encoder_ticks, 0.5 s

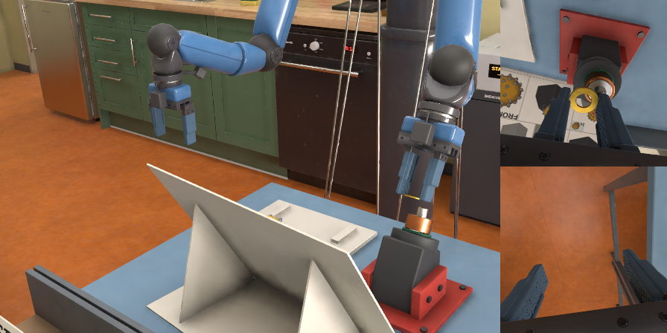R joints 6 20 93 0 -113 -6, 543 -261 929, 0 0 -100, 0 100 0, 94. L joints 22 10 108 11 -89 -20, 558 366 956, 50 -1 -87, 1 100 0, 34. Torso joints 725. Camera 1464 814 1449, -68 -62 -40, -65 75 -6
2112,2276,3110,2048,758,1984,94,2303,2159,3271,2177,1030,1816,34,725

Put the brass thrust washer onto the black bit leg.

2112,2276,3110,2048,758,1984,94,2339,2169,3262,2193,1023,1785,24,725
